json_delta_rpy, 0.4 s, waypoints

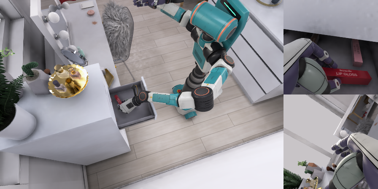R 461 -146 498, 77 62 13, 63 -77 -8, 93, tips 15 -10 122, 21 103 119, 4 105 123, -13 105 119, -28 101 98. L 730 168 34, 32 -55 -77, -87 -50 0, 18, tips 15 -28 122, 24 -61 122, 6 -62 123, -8 -29 64, -17 -31 56. Camera 705 625 1018, -12 -44 -89, -95 30 -2

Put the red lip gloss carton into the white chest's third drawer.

{"right": {"position": {"x": 0.0, "y": 0.2, "z": 0.0}}, "left": {"position": {"x": 4.9, "y": -2.3, "z": -18.7}, "rotation": {"roll": 0.0, "pitch": -0.1, "yaw": 0.4}, "grip": 0.03, "thumb": {"thumb_x": 0.6, "thumb_y": -18.0, "thumb_z": -6.0}, "index": {"index_x": -1.3, "index_y": 6.6, "index_z": -1.9}, "middle": {"middle_x": -0.2, "middle_y": 8.8, "middle_z": -3.8}, "ring": {"ring_x": -0.1, "ring_y": -0.1, "ring_z": -1.3}, "little": {"little_x": 0.5, "little_y": 0.0, "little_z": 0.6}}}
